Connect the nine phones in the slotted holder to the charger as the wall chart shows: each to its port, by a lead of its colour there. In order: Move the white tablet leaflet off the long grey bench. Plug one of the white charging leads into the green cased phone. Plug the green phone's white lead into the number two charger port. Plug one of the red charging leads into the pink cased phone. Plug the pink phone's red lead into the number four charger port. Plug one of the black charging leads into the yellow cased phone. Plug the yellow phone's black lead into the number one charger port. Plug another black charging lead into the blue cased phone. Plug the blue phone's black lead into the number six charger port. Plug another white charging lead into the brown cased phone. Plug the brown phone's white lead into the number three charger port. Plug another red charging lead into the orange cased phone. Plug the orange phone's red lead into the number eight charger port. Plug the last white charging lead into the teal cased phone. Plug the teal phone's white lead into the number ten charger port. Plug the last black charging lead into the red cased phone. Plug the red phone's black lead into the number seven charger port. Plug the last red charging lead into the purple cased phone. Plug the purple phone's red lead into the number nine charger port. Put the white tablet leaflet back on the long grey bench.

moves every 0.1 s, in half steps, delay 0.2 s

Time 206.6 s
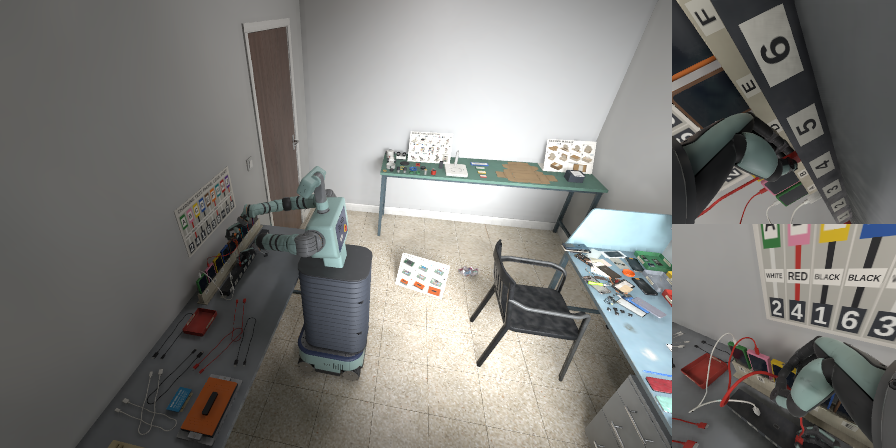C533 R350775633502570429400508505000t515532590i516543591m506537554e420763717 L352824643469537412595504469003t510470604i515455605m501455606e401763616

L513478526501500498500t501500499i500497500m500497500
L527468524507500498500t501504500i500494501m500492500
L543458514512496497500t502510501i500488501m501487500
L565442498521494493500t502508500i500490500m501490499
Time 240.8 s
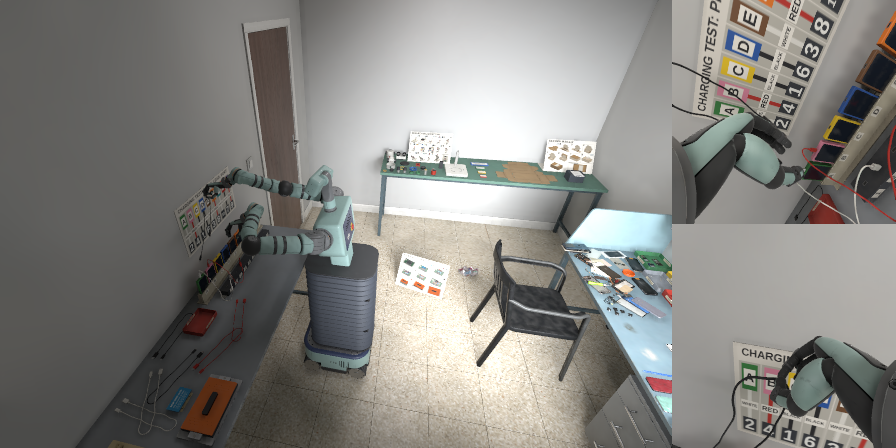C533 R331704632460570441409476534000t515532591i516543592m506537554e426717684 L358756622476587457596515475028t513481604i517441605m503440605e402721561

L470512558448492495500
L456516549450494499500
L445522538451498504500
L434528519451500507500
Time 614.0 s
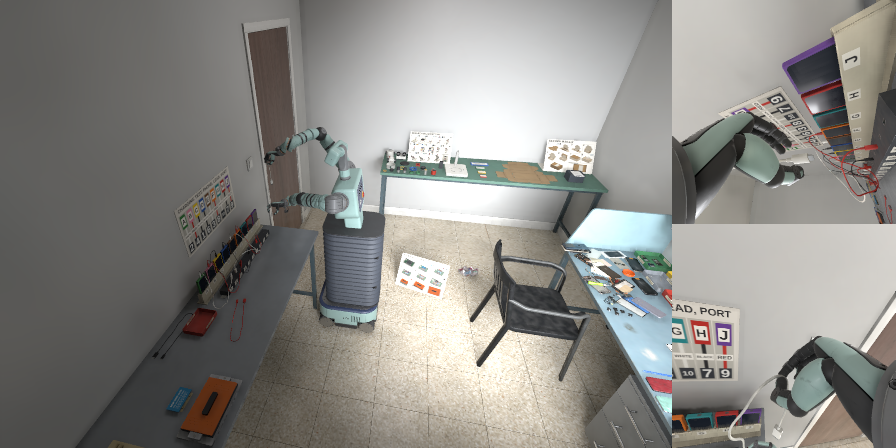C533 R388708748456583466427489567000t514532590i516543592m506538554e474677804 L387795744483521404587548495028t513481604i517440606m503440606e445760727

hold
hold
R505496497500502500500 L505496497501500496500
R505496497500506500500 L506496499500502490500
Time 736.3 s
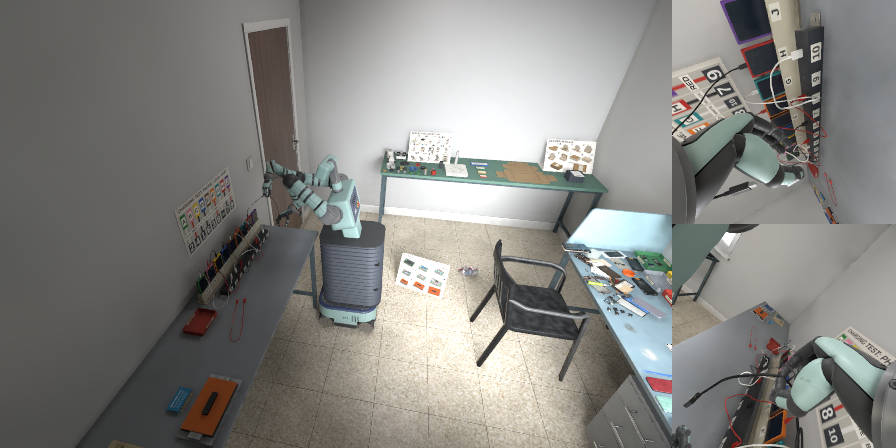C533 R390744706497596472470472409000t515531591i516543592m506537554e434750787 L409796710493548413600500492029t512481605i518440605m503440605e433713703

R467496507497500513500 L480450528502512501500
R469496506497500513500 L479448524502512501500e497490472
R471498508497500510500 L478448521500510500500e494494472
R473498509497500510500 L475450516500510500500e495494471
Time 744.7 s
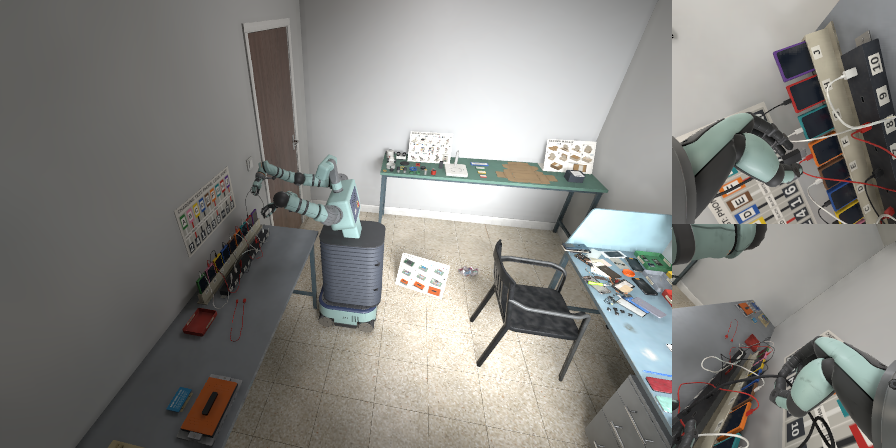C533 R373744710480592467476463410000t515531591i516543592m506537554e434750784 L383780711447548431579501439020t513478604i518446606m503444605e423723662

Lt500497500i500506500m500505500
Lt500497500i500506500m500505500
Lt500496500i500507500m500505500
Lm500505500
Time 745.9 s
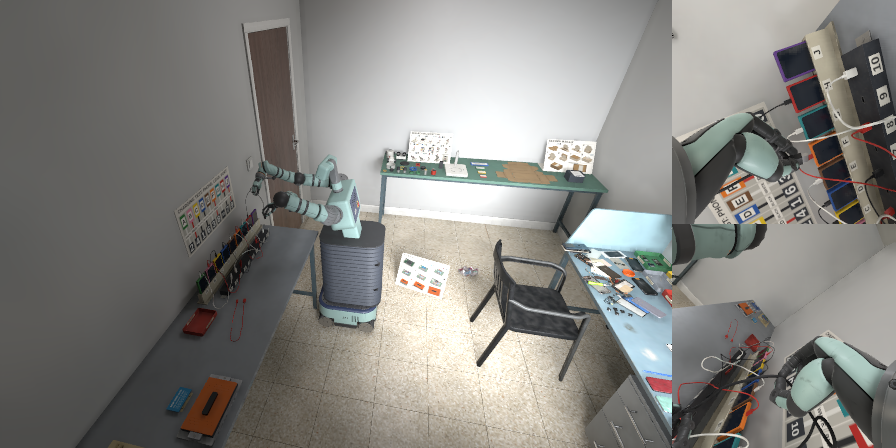C533 R373744710480592467476463410000t515531591i516543592m506537554e434750784 L383780711447548431579501439002t512471604i519457605m504454605e423723662

Lt502490497i499507498m500503499
Lt500501500i500499500m501500500
Lt500501500i500498500m500499499
Lt500501500i500497500m500498500
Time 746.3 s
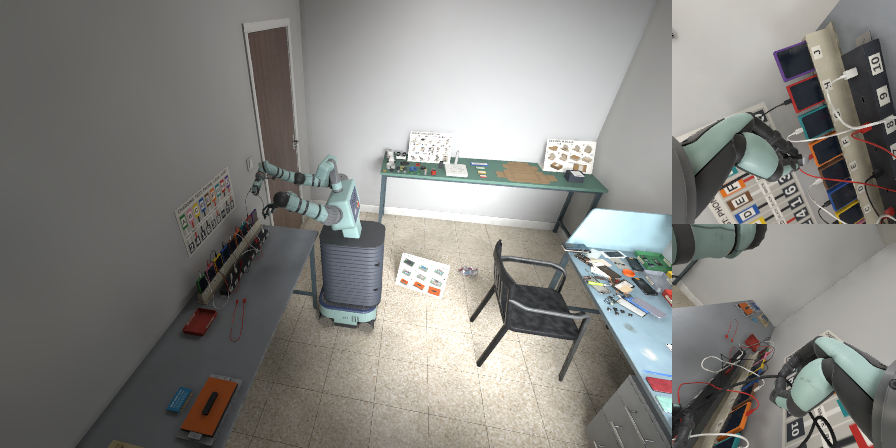C533 R373744710480592467476463410000t515531591i516543592m506537554e434750784 L383780711447548431579501439004t512472604i519457606m504454605e423723662

Lt500501500i500494501m500497500
Lt500503499i501492501m500496500
Lt501509499i500482498m500490500
Lt501509500i499484499m500490500
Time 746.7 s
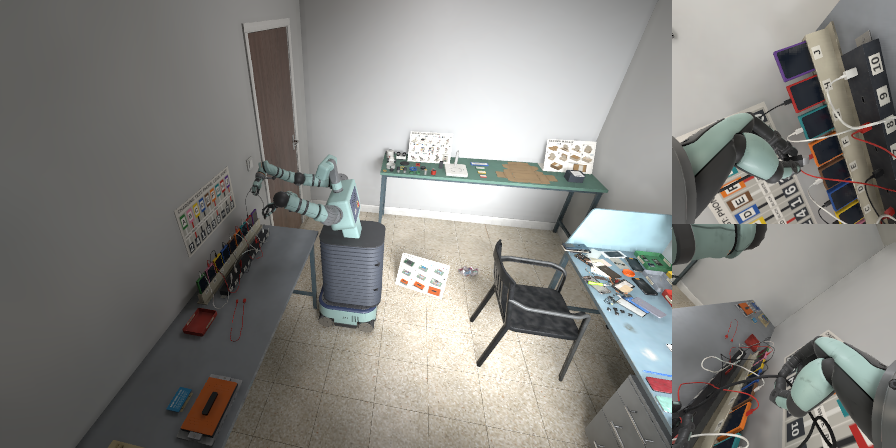C533 R373744710480592467476463410000t515531591i516543592m506537554e434750784 L383780711447548431579501439009t512475604i519455606m504451605e423723662

Lt501505500m499492500
Lt500500501i499496499
Li500499500
Lt500499500
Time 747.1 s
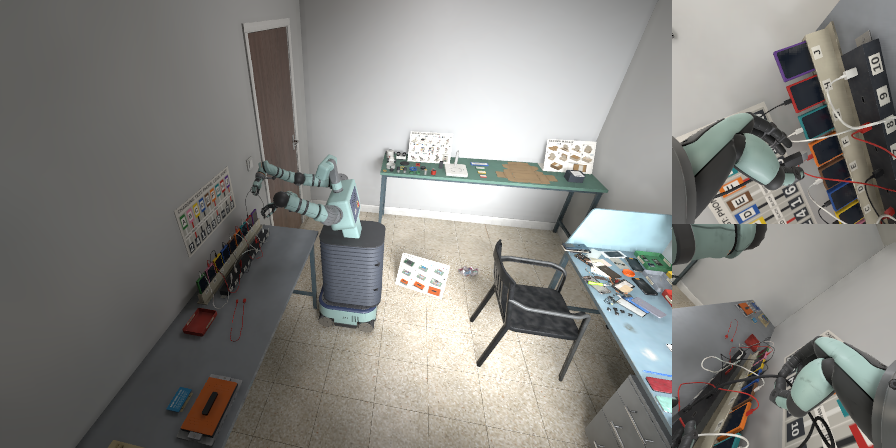C533 R373744710480592467476463410000t515531591i516543592m506537554e434750784 L383780711447548431579501439029t513482604i518440605m504441605e423723662

hold
hold
hold
hold
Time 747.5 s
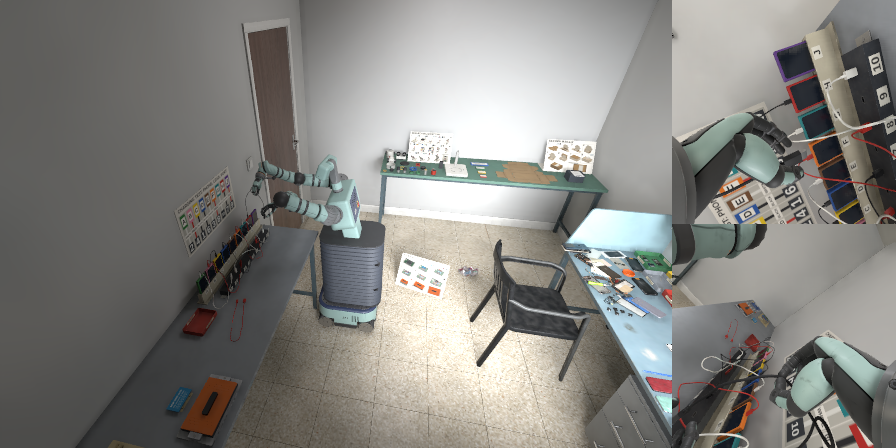C533 R373744710480592467476463410000t515531591i516543592m506537554e434750784 L383780711447548431579501439028t513481604i518440605m503440605e423723662

hold
L501498498495502503500t500497500i500504500m500503500
L501498496492502507500i500502500m500501500
L501498498495500503500t501489498i499507499m500503500
Lt500497500i500504500m500504500
Lt500497500i500504500m500504500
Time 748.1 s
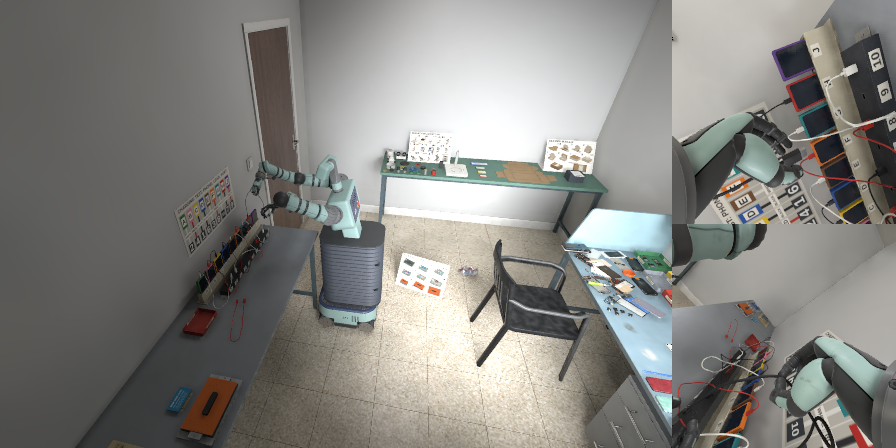C533 R373744710480592467476463410000t515531591i516543592m506537554e434750784 L383780710445545430579501439023t513478604i518442605m503442605e423723663

Li500503500m500504500
Lt500498500i500504500m500504500
Lt500497500i500504500m500504500
Li500504500m500505500
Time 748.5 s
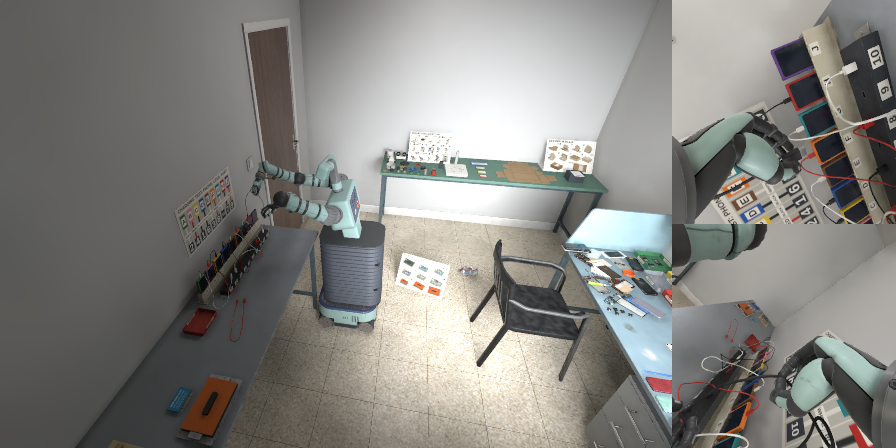C533 R373744710480592467476463410000t515531591i516543592m506537554e434750784 L383780711445544429579500439014t513474604i518448605m503447605e423723663

Lt500497500i500504500m500505500
Lt500497500i500504500m500505500
Li500505500m500505500
Lt500502500i500500499m500505500
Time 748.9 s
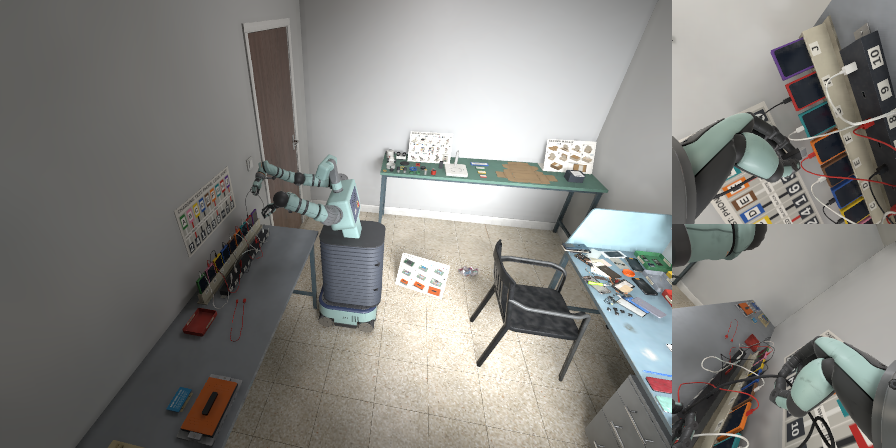C533 R373744710480592467476463410000t515531591i516543592m506537554e434750784 L383780711445544429579500439006t513471604i518452605m503452605e423723663

Lt500492498i499505498m500502499
Lt502482493i499510495m501503497
Lt503475489i499514494m501505496
Lm501507496
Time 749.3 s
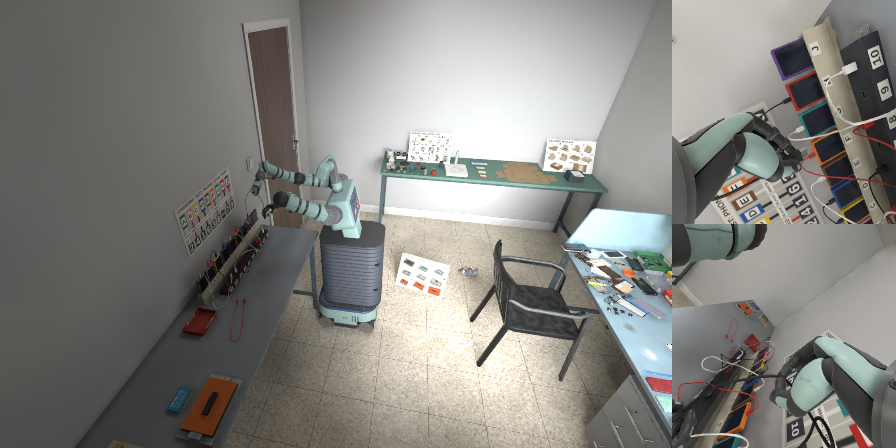C533 R373744710480592467476463410000t515531591i516543592m506537554e434750784 L383780711445544429579500439004t513471604i517454605m503455605e423723663

Lt502478490i499515493
Lt502479491m500508496
B500506500
B501520500
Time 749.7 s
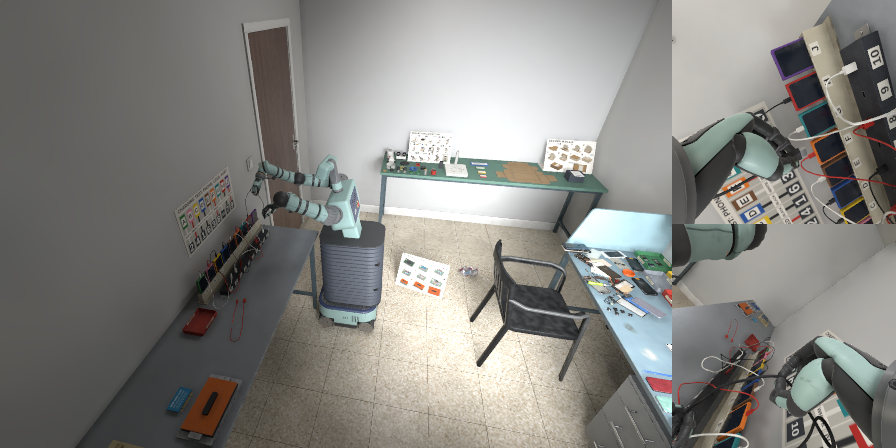C533 R373744710480592467476463410000t515531591i516543592m506537554e434750784 L383780711445544429579500439002t513469604i517454605m504454605e423723663

L502498494 B501535500
B501544500
B501545500
B501539500
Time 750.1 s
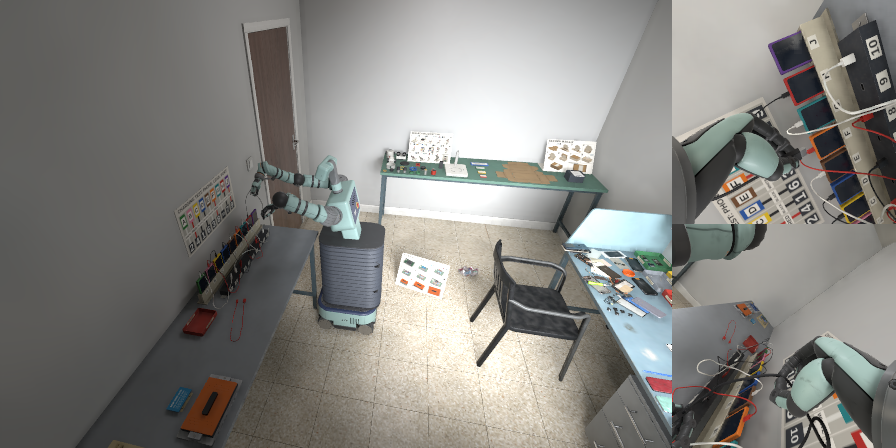C533 R371744701480592466476462411000t515531591i516543592m506537554e431750770 L381780701445544429579500439002t513469604i517454605m504455605e420723649

B501526499
hold
hold
hold
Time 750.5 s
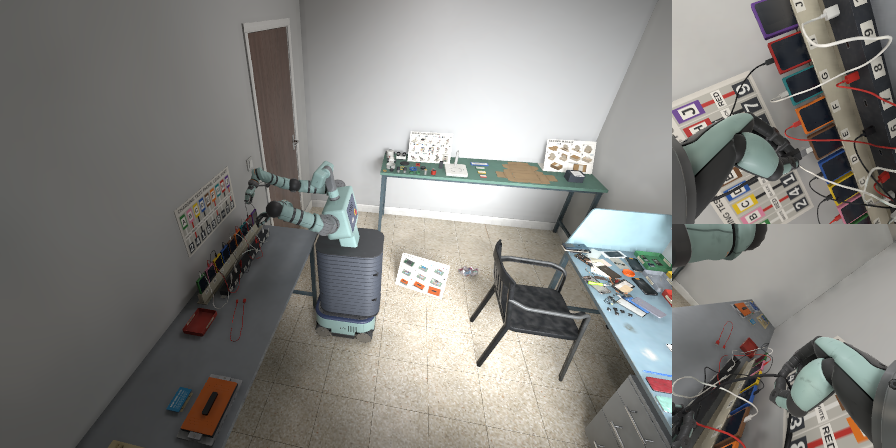C533 R367744684480592468476463410000t515531591i516543592m506537554e428751761 L377781685445545430579501439002t513469604i517454605m504455605e417723639

hold
hold
hold
hold
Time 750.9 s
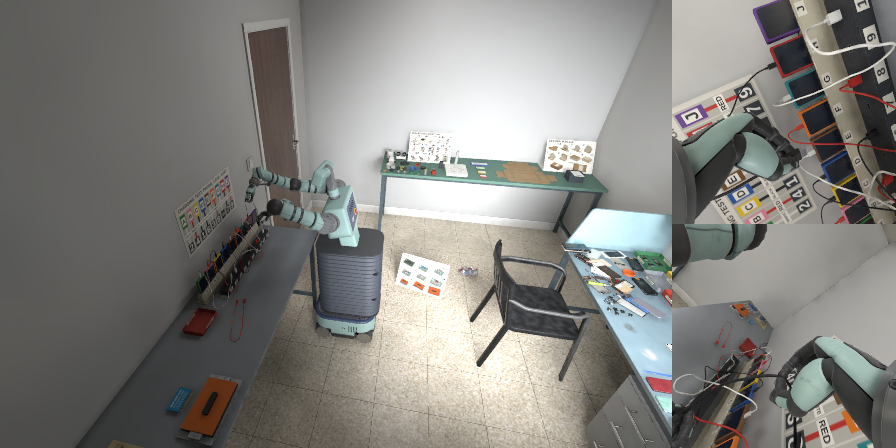C533 R368744688479592467476462411000t515531591i516543592m506537554e429750760 L377780688445544429579500439002t513469604i517454605m504455605e417723639

hold
hold
hold
hold
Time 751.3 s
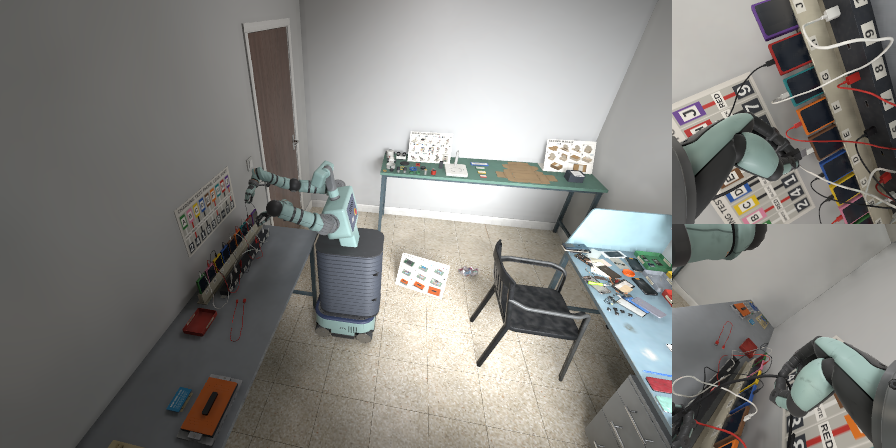C533 R367744686480592467476463410000t515531591i516543592m506537554e429750760 L377780687445544429579500439002t513469604i517454605m504455605e417723639

R485506506493508492500 L482502501502490497500
R465518515487516484500 L459510503505480494500
R450530524480524477500 L444520506505470491500
R446540526477528471500 L438530507506466489500
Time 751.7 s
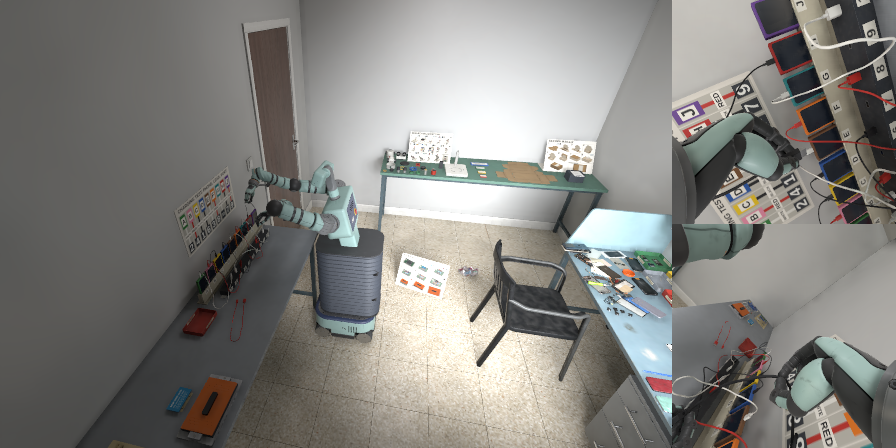C533 R365745687482592465470461413000t515531591i516543592m506537554e428751760 L374781686449546427582500443002t513469604i517454605m504455605e416724641

R459552519484520482500 L452542505505478494500
R477560510494510495500 L473552502501492498500
R493564502 L491558498500498500500
R503566500 L500562497
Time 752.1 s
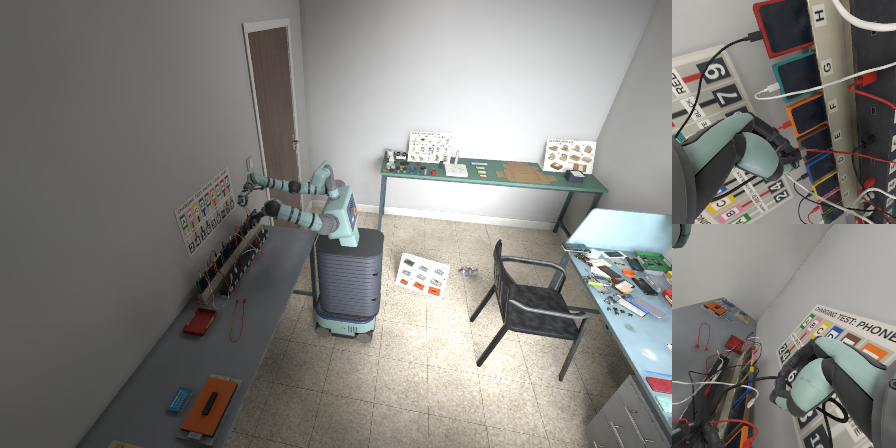C533 R354756691490589455451456425000t515531591i516543592m506537554e428758760 L363790687468551420592496460002t513469604i517454605m504455605e412732648

R503568500500500500500 L501566498
R502568501 L500566500
R502568501 L500566500
R502566501 L500562500
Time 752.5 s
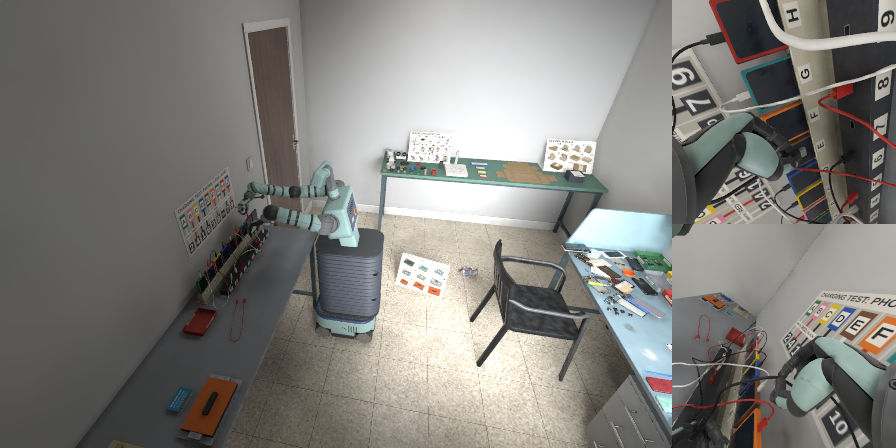C533 R353771691490589455450456425000t515531591i516543592m506537554e428769762 L362804687468551420592496461002t513469604i517454605m504455605e408741651

R502556501 L502552501
R504542501 L503540500
R506522499 L503520500
R504504501 L503504500
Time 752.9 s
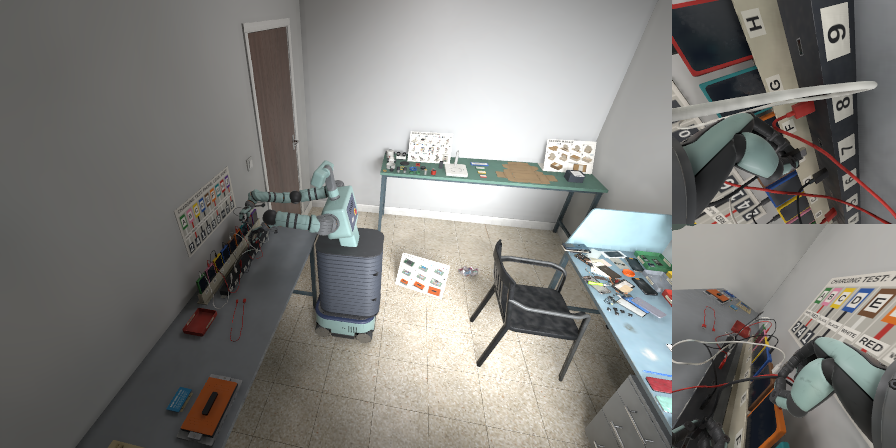C533 R353785691490589455450456425000t515531591i516543592m506537554e429777762 L361818687468551420592496460002t513469604i517454605m504455605e406749654

hold
hold
hold
hold
hold
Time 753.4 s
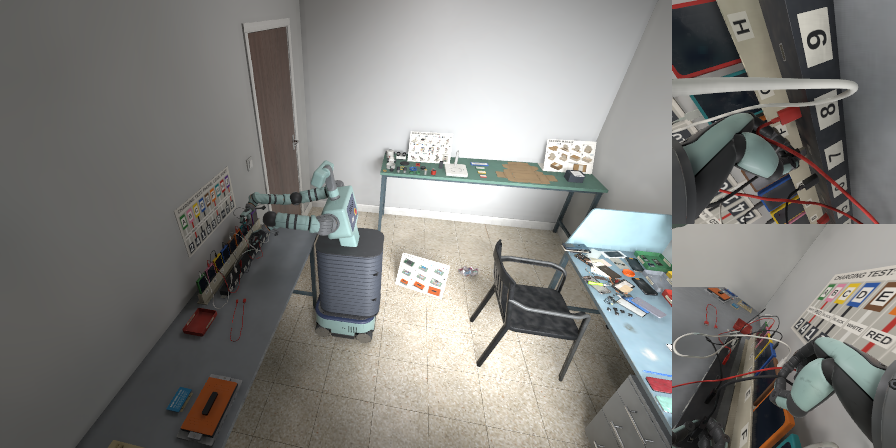C533 R353788691490589455450456425000t515531591i516543592m506537554e429778762 L361820687468551420592496460002t513469604i517454605m504455605e406750654

L503494500
hold
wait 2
L501500498500496500500t503472486i499520490m500510495
L500504497500492500500t504471484i499521489
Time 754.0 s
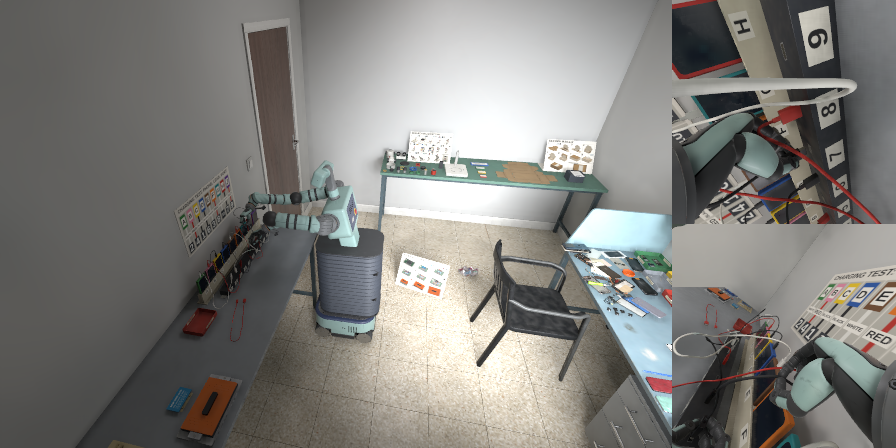C533 R353787691490589455450456425000t515531591i516543592m506537554e429778762 L361820687468551420592496460002t513469604i517454605m504455605e406750653

L501506498500494500500t504470484m500511494
L503506500
L504506501500500503500
L504506501502500507500
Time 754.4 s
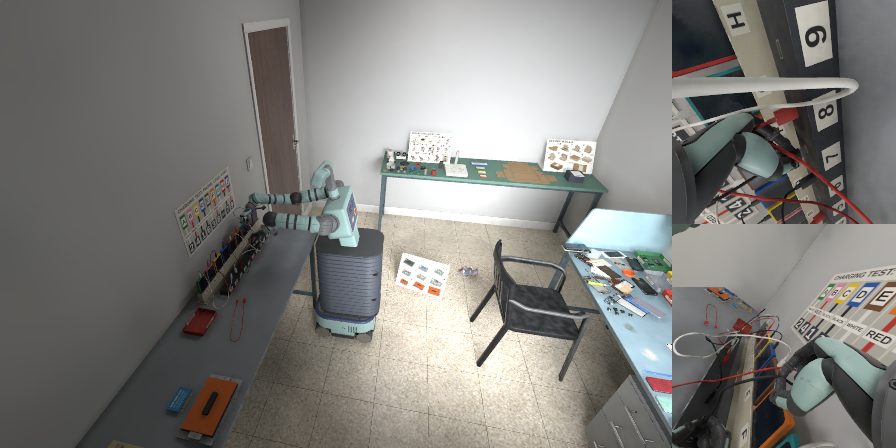C533 R353788691490589455450456425000t515531591i516543592m506537554e429778762 L361821686471551419593496464001t513469604i518454605m501456605e406751654

R504498501 L504504498501500506500
hold
L501502498
hold
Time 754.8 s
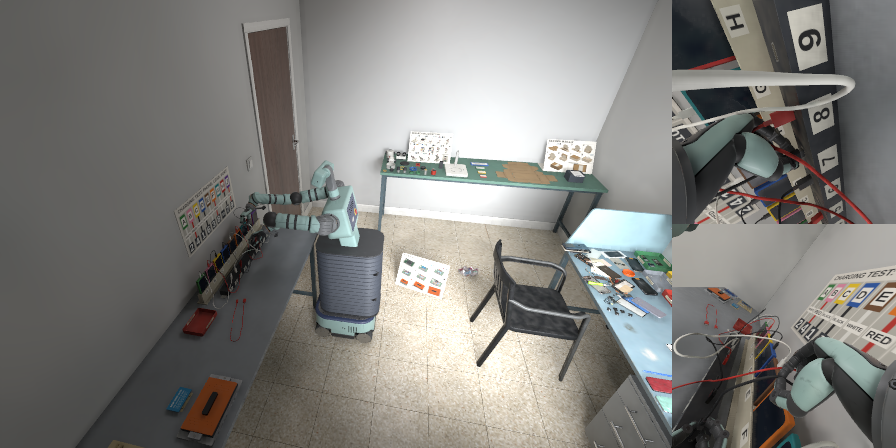C533 R353788691490589455450456425000t515531591i516543592m506537554e429778762 L361822686469550419593499464001t513469604i518455605m501456604e406752655

hold
L502504497
L502508497
L502510497
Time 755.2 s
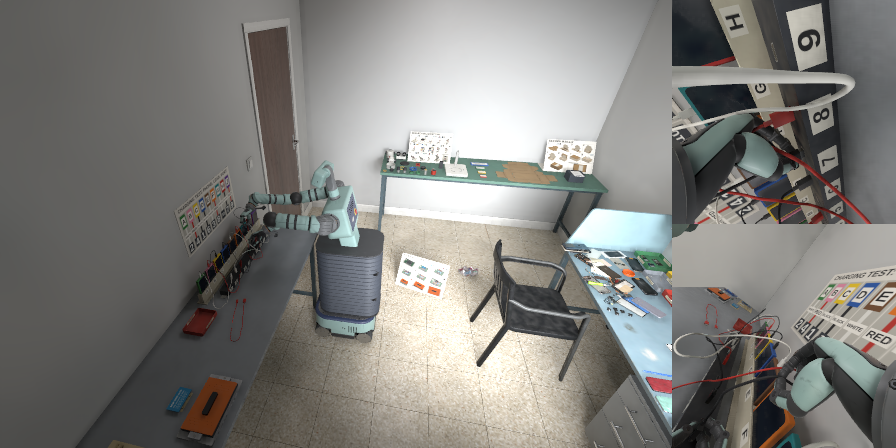C533 R353788691490589455450456425000t515531591i516543592m506537554e429778762 L361822686469550419593499464001t513469604i518455605m501456604e406752655

L502512497
L502514497
L501514496
hold
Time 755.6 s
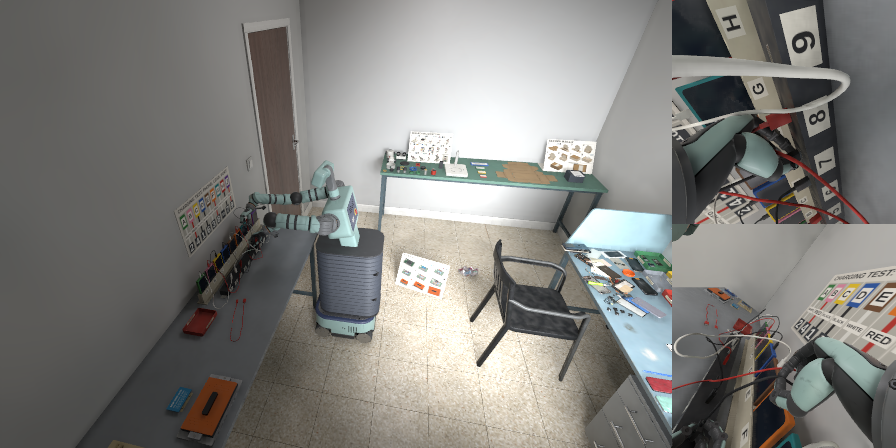C533 R353787691490589455451456425000t515531591i516543592m506537554e429778762 L361823686469550419593499464001t512469604i518455605m501455604e406753655

hold
hold
L502500497
L501496498t503480491i499512494m503504497
L501496498t501499499i500496500m502494500
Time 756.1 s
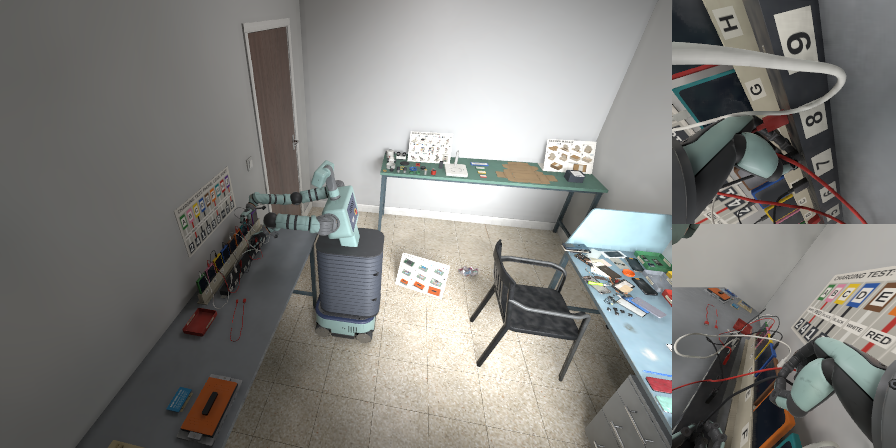C533 R353787691490589455451456425000t515531591i516543592m506537554e429778762 L361824686469550419593499464001t512469604i518455605m501455605e406754656

Ri501495497 L503494502t500510501i500487501m501487501
Rt500498505i499503505m500500502 L506488515t500512501i501486501m500487501
Rt500480513i497523513m500501503 L510480529t500512500i501489500m501490500
R505490504t501469513i496535512m500499504 L519472528503498500500t500505500i500496500m501496500
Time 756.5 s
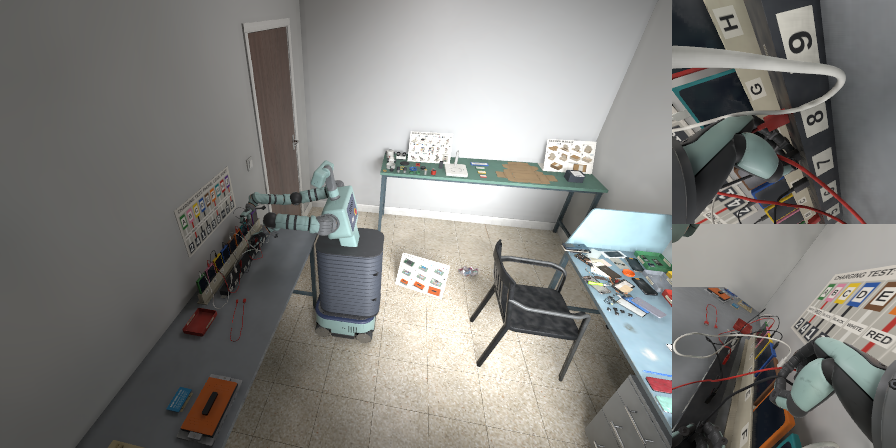C533 R353788691490589455450456425000t514531591i516543592m506537554e429778762 L361823687469551419593499464014t512474604i517447605m503446605e406753656

R505486507t500471508i498533506m500500503 L529468518506496499500
R508482506t498482501i500519500m500500504 L535468507506496499500
R508482506t498491499m500500504 L537470499506496499500
R505482507 L536472493507494498500
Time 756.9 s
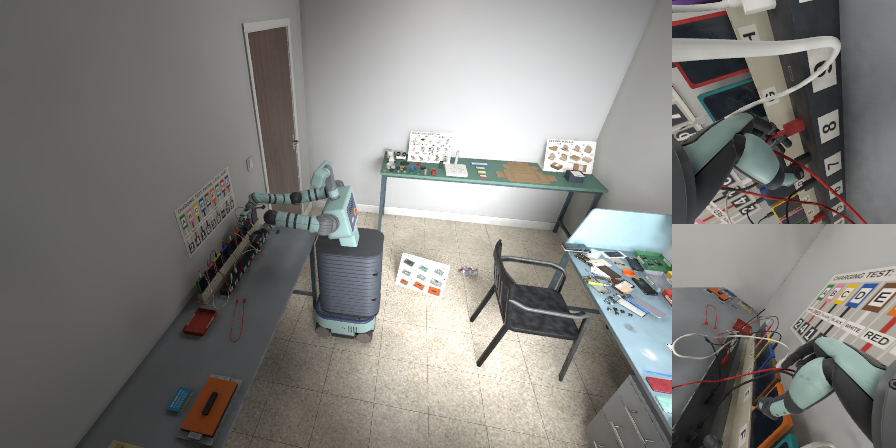C533 R353786691490589455450456425044t515501605i512579606m506537559e429777763 L366818692471553420594500465029t512482604i518440606m503440605e407748658

R504480508i500501500 L536472493507494498500
R504480508 L536472493507496498500
R505480507 L536472493504494498500
R508480506 L537472496504494498500
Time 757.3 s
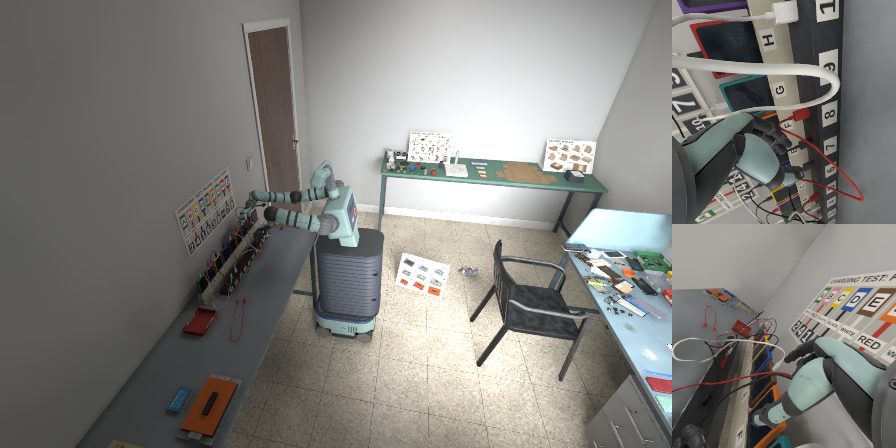C533 R353782693490589455450456425052t513496604i513583605m506537562e429776764 L374812690474557422595500468029t512481604i518440606m503440605e408741656

R507480508 L537472496507494498500
R505482507 L536472493507494498500
R505482507 L536472493507494498500
R504480508 L538472494507494498500
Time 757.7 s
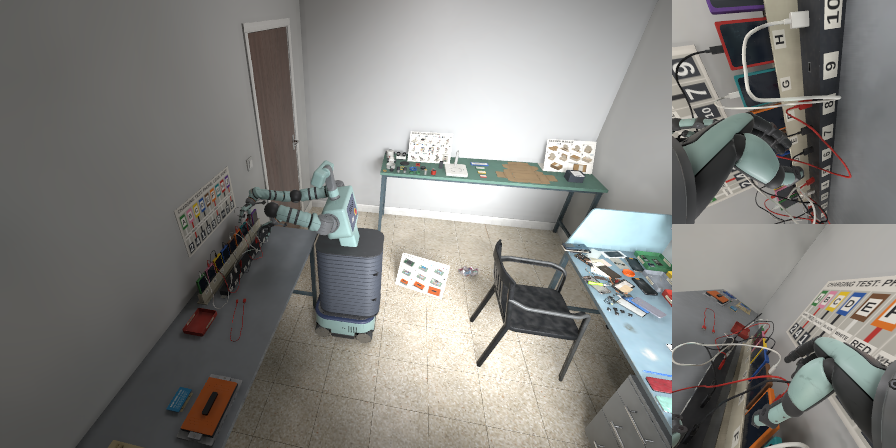C533 R354779694490589455450456425052t513495604i513583605m506537562e428774765 L381807689477562425596500472028t512481604i518440606m503440605e411734655

R504480508 L538472494507496498500
R507480508 L536472493504496498500
R507480508 L535470492504494498500
R508478509 L532468492507494498500
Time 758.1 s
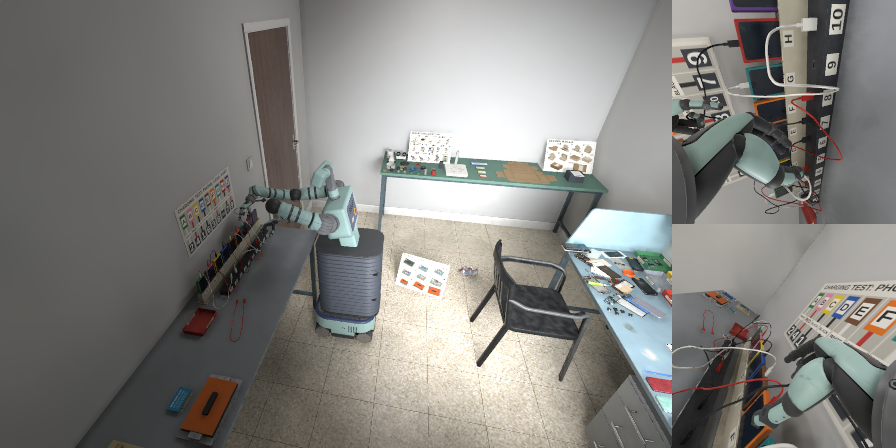C533 R354775696490589455450456425052t513495604i513583605m506537562e428772766 L389802687480566427597501474028t512481604i518440606m503440605e414726654

R513472510500502500500 L527462491510494497500
R520460516503510500500e499488533 L522446485515496497500
R528448522503520500500 L519428477522498495500
R539432528503526500500 L513408467529500492500
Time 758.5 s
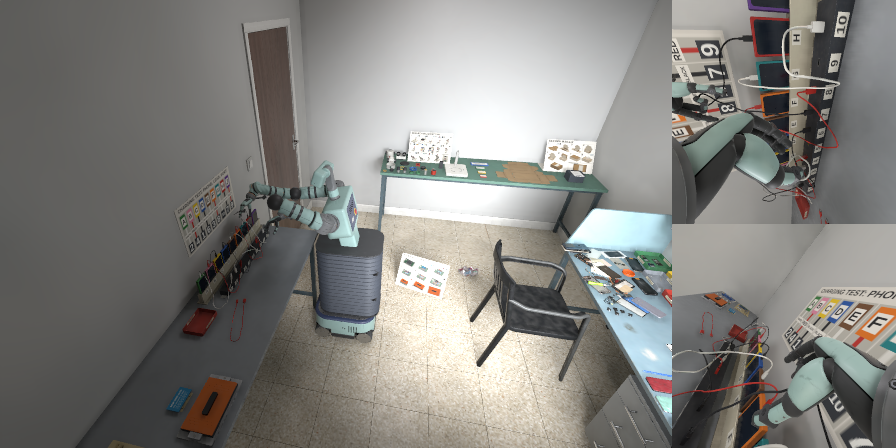C533 R355770698489589455449456426052t513495604i513583605m506537562e428770771 L396794685484571431598500478028t512481604i518440606m503440605e419719647

R546422532504528498500 L507392459536500493500
R543428529504528498500 L495390458539500496500
R535440523504524498500 L484394462542502502500
R522464515 L466406468544504512500
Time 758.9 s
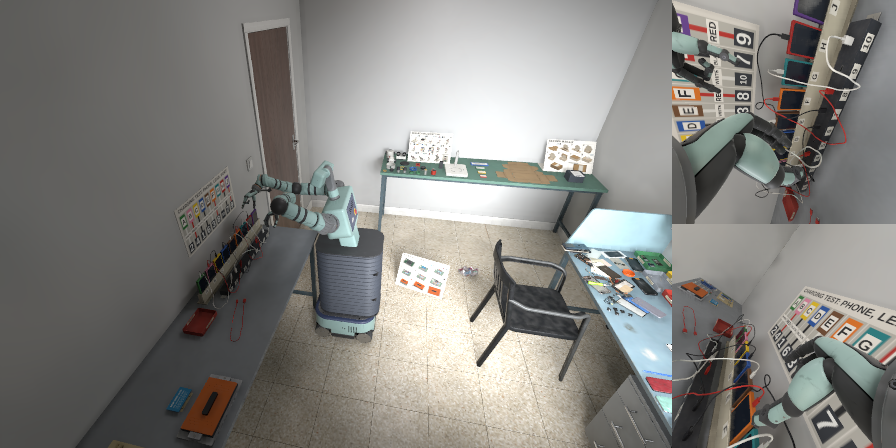C533 R363755704481590461435459437052t513495604i513583605m506537562e429763783 L397774678488587451598501478028t512481604i518440606m503440605e431716619

R508484509501504498500 L454418474548504520500
R502494504500500500500 L450430476547504525500
L453436478543504524500
L464450484532502518500
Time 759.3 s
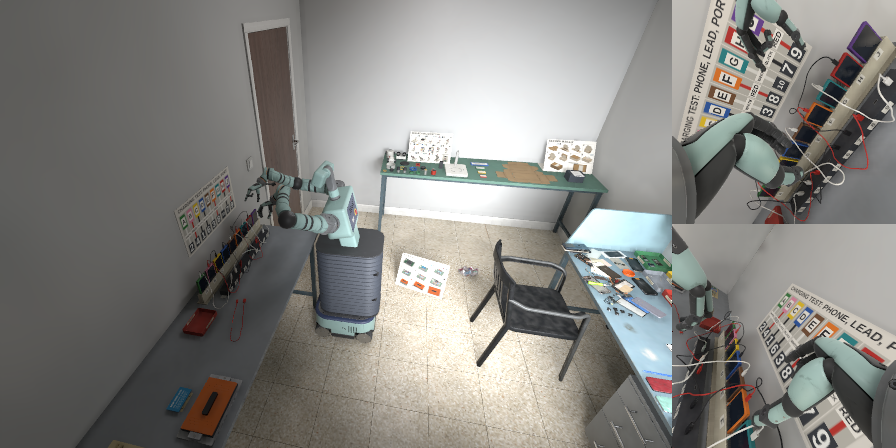C533 R367749707478591464429460442052t513495604i513583605m506537562e429760785 L389755673478596485596518478028t512481604i518440606m503440605e442724600

L479466491520502513500
L491482498509500507500
L499492502503500502500
hold
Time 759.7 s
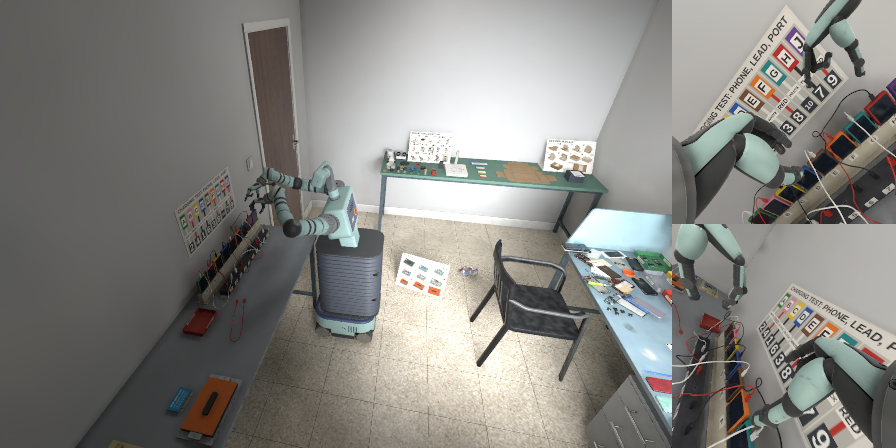C533 R367749707478591464429460442052t513495604i513583605m506537562e429760785 L382746670467594506592534482028t512481604i518440606m503440605e446728595

hold
hold
hold
L503498502
R503496502
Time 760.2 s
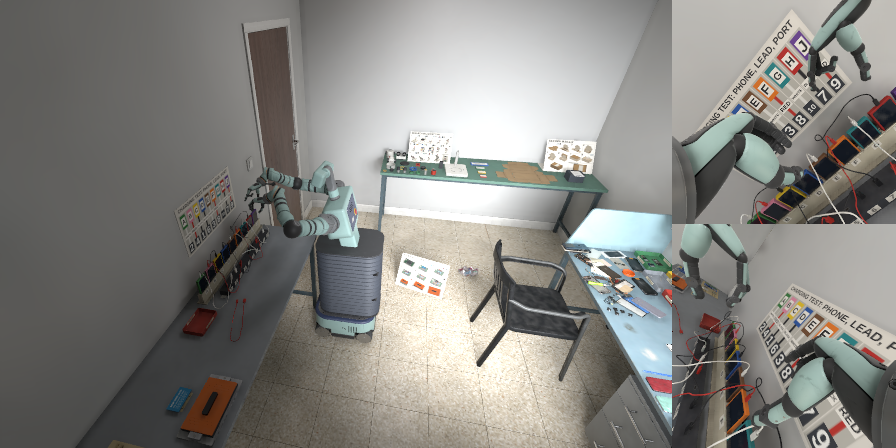C533 R367749707478591464429460442052t513495604i513583605m506537562e429760785 L381746670467594506592534482028t512481604i518440606m503440605e446728595

L503498502
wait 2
R514496521500508500500t500502500i500497499
R526494544503514500500t500507496i500491491
R538494571504522498500t500512489i500488486
R547492591504530498500t500512487i501490488
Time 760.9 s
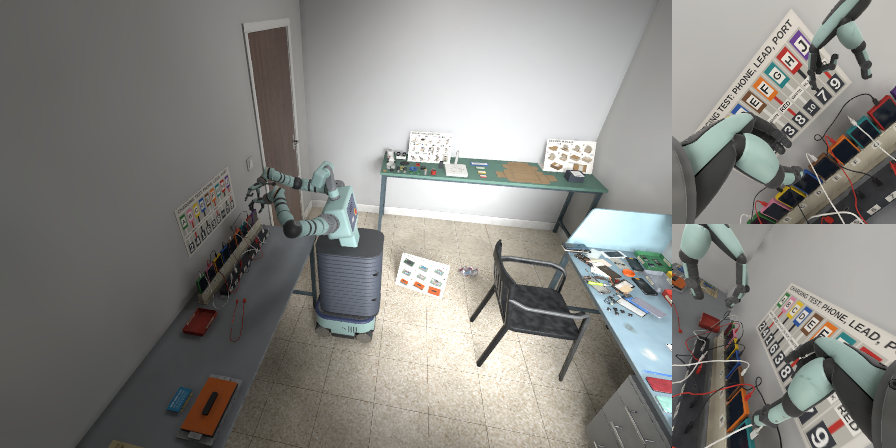C533 R368749710477591465427460444049t513497604i513580605m506537562e431760790 L381746670467594506592534482028t512481604i518440606m503440605e446728595

R555492605506534499500t500510490i501490494
R558492610507536498500t500510495i501490499
R558492610507536495500t501510498i501488500
R558490610508536496500t501511499i500495500
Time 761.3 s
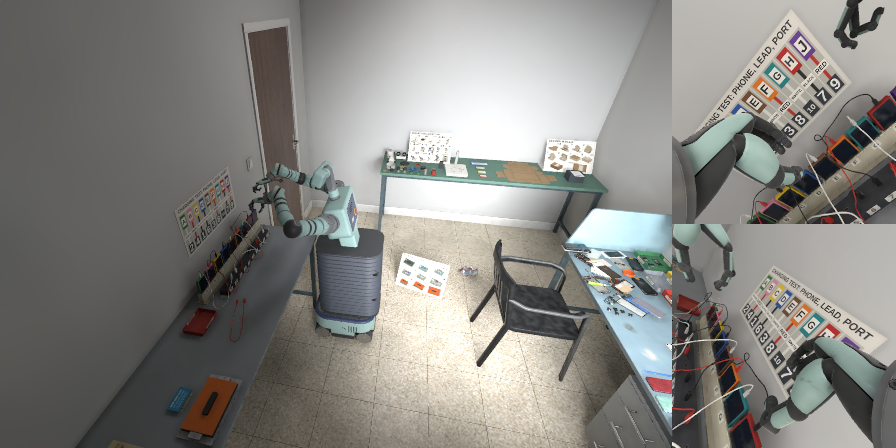C533 R379748730469592474416461461027t513512591i513565591m506537562e440756809 L382746670467594506592534482028t512481604i518440606m503440605e446728595

R557490612508536496500t501508500i501495500e568472569
R557490612507538498500
R558492610507538498500t500498500
R557492609507536495500t500497499i501495498m500500498
